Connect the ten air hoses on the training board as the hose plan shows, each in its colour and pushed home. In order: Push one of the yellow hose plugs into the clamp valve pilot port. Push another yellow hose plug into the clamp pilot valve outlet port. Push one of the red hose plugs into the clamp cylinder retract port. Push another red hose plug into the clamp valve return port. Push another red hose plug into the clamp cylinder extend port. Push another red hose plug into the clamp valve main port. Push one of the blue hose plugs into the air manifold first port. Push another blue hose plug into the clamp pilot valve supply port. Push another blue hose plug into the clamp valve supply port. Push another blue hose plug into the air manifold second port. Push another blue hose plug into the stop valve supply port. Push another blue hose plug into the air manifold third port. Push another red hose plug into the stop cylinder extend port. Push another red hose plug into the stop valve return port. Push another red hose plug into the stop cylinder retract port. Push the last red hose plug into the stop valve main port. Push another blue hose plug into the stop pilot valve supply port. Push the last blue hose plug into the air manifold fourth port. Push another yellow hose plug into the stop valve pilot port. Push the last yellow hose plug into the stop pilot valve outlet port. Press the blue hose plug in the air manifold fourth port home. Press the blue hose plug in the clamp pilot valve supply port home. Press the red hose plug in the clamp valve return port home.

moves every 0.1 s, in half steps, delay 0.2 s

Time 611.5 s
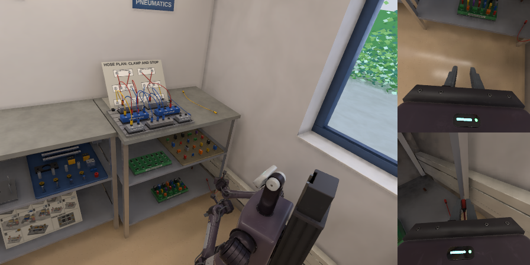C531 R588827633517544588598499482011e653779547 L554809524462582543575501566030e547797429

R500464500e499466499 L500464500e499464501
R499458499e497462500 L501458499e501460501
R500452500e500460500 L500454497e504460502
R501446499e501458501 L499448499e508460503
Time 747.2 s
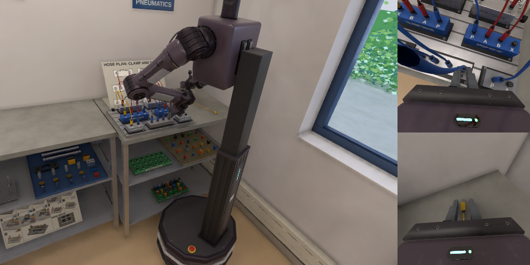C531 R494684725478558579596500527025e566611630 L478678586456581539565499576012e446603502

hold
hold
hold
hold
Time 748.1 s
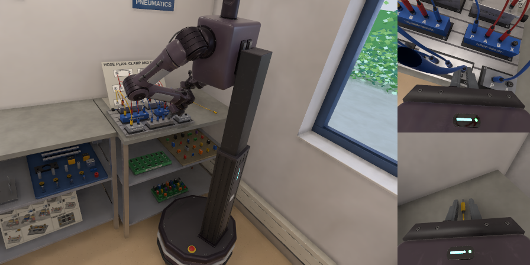C531 R494684725478558579596500527025e567611630 L478678586457581539566499576012e446603501

L499490496
hold
L499488496
L499488496
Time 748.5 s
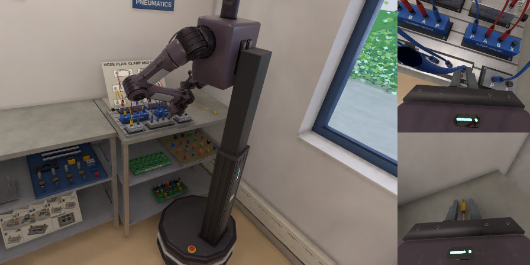C531 R494684726478558579596500527025e567611630 L478678586457582538566499575012e446603500

L499488496
L499488496
L499488496
L499488496
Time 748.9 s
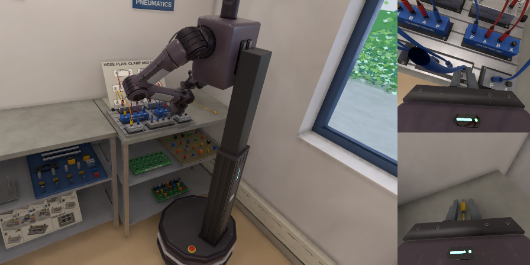C531 R494684726478558579596500527025e567611630 L478677586457582538566499575012e446603500

L499490496
L499494496499500501500
hold
L499496496
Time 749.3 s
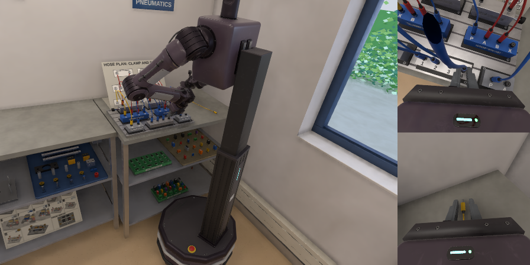C531 R494684725478558579596500527025e567611630 L478676586457582539566499575012e446603500

hold
hold
hold
L499494496
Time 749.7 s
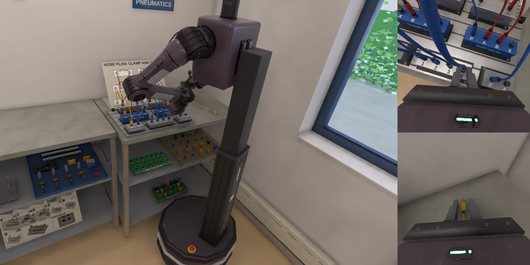C531 R494684725478558579596500527025e567611630 L478676586457582538566499575012e446603500

L499488496
L499484496
L503482497
L504480499
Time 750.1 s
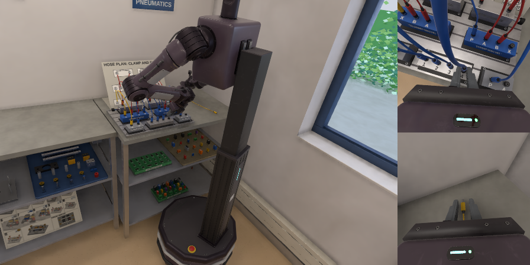C531 R494684725478558579596500527025e567611630 L478674586457582538566500575012e446603499

L504478499
L501486499
L500494497
hold
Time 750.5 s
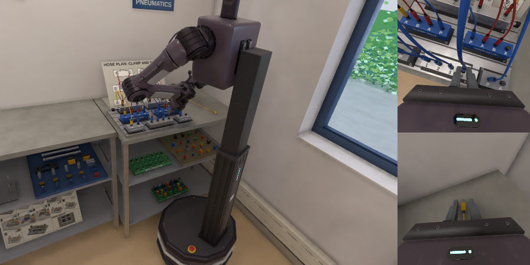C531 R494684725478558579596500527025e567611630 L478670586457582538566500575012e446603498

hold
hold
hold
L500502497
